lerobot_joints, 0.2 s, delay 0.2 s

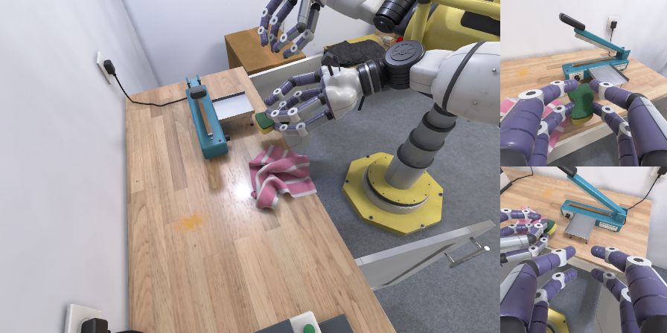R joints 143 74 -99 133 -89 88 -31, 585 -449 1047, 67 0 -74, 0 -100 0, 32, tips 29 -29 234, 29 29 234, -29 29 234, -29 -29 234. L joints 114 9 -100 104 -136 47 -8, 755 -275 967, 66 -63 -41, -69 -73 1, 24, tips 29 24 235, 29 -25 234, -29 -26 235, -29 26 235. Torso joints 380. Camera 1152 144 1469, -34 -51 -79, -76 64 -8
{"right_j1.pos": 142.6, "right_j2.pos": 74.1, "right_j3.pos": -99.0, "right_j4.pos": 133.5, "right_j5.pos": -88.9, "right_j6.pos": 87.6, "right_j7.pos": -31.0, "right_grip.pos": 16, "right_thumb_x.pos": 29.5, "right_thumb_y.pos": -29.2, "right_thumb_z.pos": 234.4, "right_index_x.pos": 29.5, "right_index_y.pos": 28.8, "right_index_z.pos": 234.4, "right_middle_x.pos": -29.5, "right_middle_y.pos": 28.9, "right_middle_z.pos": 234.4, "right_ring_x.pos": -29.5, "right_ring_y.pos": -28.9, "right_ring_z.pos": 234.4, "left_j1.pos": 113.8, "left_j2.pos": 9.3, "left_j3.pos": -99.6, "left_j4.pos": 103.8, "left_j5.pos": -136.4, "left_j6.pos": 47.1, "left_j7.pos": -8.3, "left_grip.pos": 12, "left_thumb_x.pos": 29.5, "left_thumb_y.pos": 24.4, "left_thumb_z.pos": 234.7, "left_index_x.pos": 29.5, "left_index_y.pos": -24.8, "left_index_z.pos": 234.4, "left_middle_x.pos": -29.5, "left_middle_y.pos": -26.0, "left_middle_z.pos": 234.6, "left_ring_x.pos": -29.5, "left_ring_y.pos": 26.1, "left_ring_z.pos": 234.6, "t1.pos": 379.9}

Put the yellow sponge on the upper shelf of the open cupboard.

{"right_j1.pos": 142.6, "right_j2.pos": 74.0, "right_j3.pos": -99.0, "right_j4.pos": 133.5, "right_j5.pos": -88.8, "right_j6.pos": 87.7, "right_j7.pos": -30.9, "right_grip.pos": 16, "right_thumb_x.pos": 29.5, "right_thumb_y.pos": -29.2, "right_thumb_z.pos": 234.4, "right_index_x.pos": 29.5, "right_index_y.pos": 29.3, "right_index_z.pos": 234.5, "right_middle_x.pos": -29.5, "right_middle_y.pos": 29.3, "right_middle_z.pos": 234.5, "right_ring_x.pos": -29.5, "right_ring_y.pos": -29.3, "right_ring_z.pos": 234.5, "left_j1.pos": 119.8, "left_j2.pos": 7.0, "left_j3.pos": -98.1, "left_j4.pos": 108.6, "left_j5.pos": -125.8, "left_j6.pos": 61.4, "left_j7.pos": -1.9, "left_grip.pos": 12, "left_thumb_x.pos": 29.5, "left_thumb_y.pos": 24.6, "left_thumb_z.pos": 234.7, "left_index_x.pos": 29.5, "left_index_y.pos": -25.1, "left_index_z.pos": 234.5, "left_middle_x.pos": -29.5, "left_middle_y.pos": -8.1, "left_middle_z.pos": 228.6, "left_ring_x.pos": -29.5, "left_ring_y.pos": 11.0, "left_ring_z.pos": 230.3, "t1.pos": 379.7}
